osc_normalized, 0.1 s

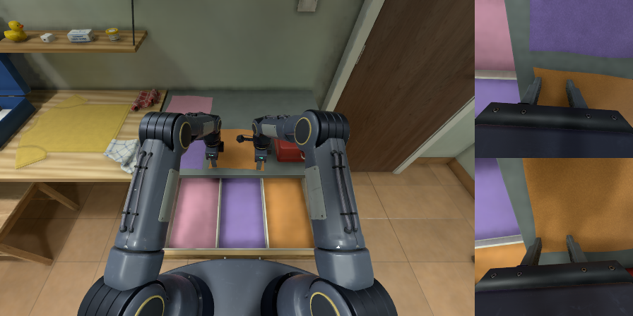R 602 -96 794, 0 0 -100, 100 -5 0, 45. L 614 101 795, 0 0 -100, 100 -5 0, 45. Base. Head 0 52. Camera 50 0 1536, 61 0 -79, 0 -100 0

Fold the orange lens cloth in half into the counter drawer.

[0.000, 0.000, -0.007, 0.000, 0.000, 0.000, 0.19, 0.000, 0.000, -0.010, 0.000, 0.000, 0.000, 0.19, 0.000, 0.000, 0.000, 0.000, 0.000]
